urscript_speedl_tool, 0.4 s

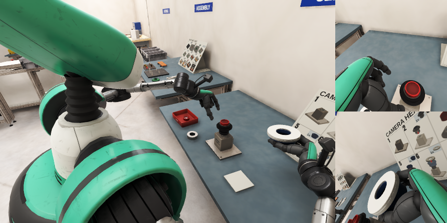R 344 409 484, -41 18 90, 91 8 40, 68, tips 17 13 125, 25 89 126, 4 103 125, -12 103 122, -28 101 104. L 177 411 703, 41 88 -23, -51 1 -86, 50, tips 14 -2 124, 15 -91 126, 7 -43 72, -10 -40 62, -22 -39 56. Base. Camera 596, -4 49 87, 100 8 0

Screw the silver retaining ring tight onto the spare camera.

speedl(in_tool([0.000, 0.000, 0.000, 0.00, 0.00, 0.00]), a=5) # right
rq_move(114) # right
set_thumb([0.000, 0.000, 0.000]) # right
set_index([0.000, 0.000, 0.000]) # right
set_middle([0.000, 0.000, 0.000]) # right
set_ring([0.000, 0.000, 0.000]) # right
set_little([0.000, 0.000, 0.000]) # right
speedl(in_tool([-0.183, -0.018, -0.012, -0.10, -0.51, 0.33]), a=5) # left
rq_move(118) # left
set_thumb([0.000, 0.000, 0.000]) # left
set_index([0.000, 0.000, 0.000]) # left
set_middle([0.000, 0.000, 0.004]) # left
set_ring([0.000, 0.001, 0.005]) # left
set_little([0.000, 0.000, 0.006]) # left
set_base([0.000, 0.000, 0.000])
